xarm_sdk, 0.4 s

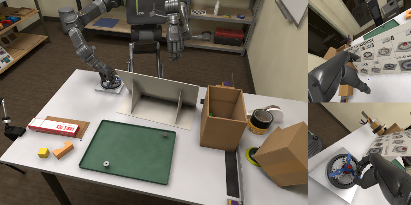R 515 -271 66, 0 0 -100, 18 98 0, 28, tips 15 25 124, 24 68 125, 6 68 125, -10 40 65, -21 39 60. L 621 82 305, 0 0 -100, -100 0 0, 96, tips 15 12 123, 21 -106 124, 4 -106 125, -13 -107 122, -28 -104 102. Base. Camera 1611 -104 871, -73 8 -67, 9 100 2
right.set_servo_cartesian([515.0, -271.4, 66.4, 180.0, 0.1, 169.6])
right.set_gripper_position(247)
right.move_thumb(15.1, 25.3, 124.0)
right.move_index(23.9, 68.3, 124.9)
right.move_middle(5.7, 68.0, 125.1)
right.move_ring(-10.1, 40.0, 65.4)
right.move_little(-21.3, 38.8, 59.6)
left.set_servo_cartesian([621.1, 82.3, 304.7, 179.9, 0.0, -89.9])
left.set_gripper_position(850)
left.move_thumb(15.0, 12.0, 123.1)
left.move_index(21.1, -105.7, 124.2)
left.move_middle(4.0, -106.2, 125.3)
left.move_ring(-12.5, -106.9, 121.5)
left.move_little(-28.1, -104.4, 102.2)
base.move(0.0, 0.0, 0.0)

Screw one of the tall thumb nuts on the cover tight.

right.set_servo_cartesian([514.9, -270.0, 65.7, 179.9, 0.0, 221.7])
right.move_thumb(15.0, 25.4, 124.0)
right.move_index(23.9, 68.4, 124.9)
right.move_middle(5.7, 67.4, 125.0)
right.move_ring(-10.1, 40.0, 65.9)
right.move_little(-20.7, 38.7, 59.7)
left.set_servo_cartesian([621.4, 82.5, 304.7, 179.8, 0.0, -89.9])
base.move(0.2, -0.1, 0.0)
